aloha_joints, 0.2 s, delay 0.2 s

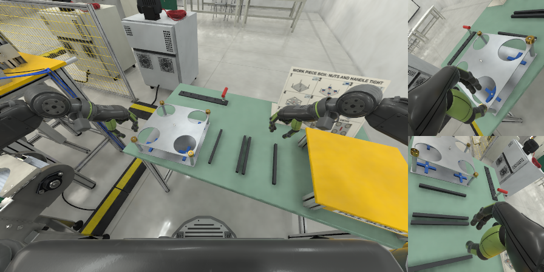R joints 82 80 -81 117 92 -55 -4, 431 -289 194, -1 0 -100, 77 64 -1, 32, tips 15 23 124, 24 70 125, 7 70 125, -10 40 66, -22 39 60. L joints 67 79 -64 117 91 -57 -5, 433 290 194, 1 0 -100, -76 65 -1, 31, tips 15 -24 124, 24 -70 126, 6 -70 125, -9 -40 65, -21 -39 59. Torso joints 430. Base. Head 0 52. Camera 96 0 593, 62 0 -78, 0 -100 0
[1.162, 1.382, -1.116, 2.036, 1.580, -0.998, -0.092, 0.32, 0.015, -0.024, 0.124, 0.024, -0.070, 0.126, 0.006, -0.070, 0.125, -0.009, -0.040, 0.065, -0.021, -0.039, 0.059, 1.435, 1.391, -1.416, 2.035, 1.610, -0.962, -0.069, 0.33, 0.015, 0.023, 0.124, 0.024, 0.070, 0.125, 0.007, 0.070, 0.125, -0.010, 0.040, 0.066, -0.022, 0.039, 0.060, 0.430, 0.000, 0.000, 0.000, -0.001, 0.902]

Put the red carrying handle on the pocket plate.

[1.162, 1.384, -1.115, 2.037, 1.582, -0.997, -0.092, 0.32, 0.015, -0.024, 0.124, 0.024, -0.070, 0.126, 0.007, -0.070, 0.125, -0.009, -0.040, 0.065, -0.021, -0.039, 0.059, 1.436, 1.392, -1.416, 2.037, 1.610, -0.963, -0.067, 0.33, 0.015, 0.023, 0.124, 0.024, 0.070, 0.125, 0.007, 0.070, 0.125, -0.010, 0.041, 0.066, -0.022, 0.039, 0.060, 0.430, 0.101, 0.004, 0.003, -0.001, 0.902]
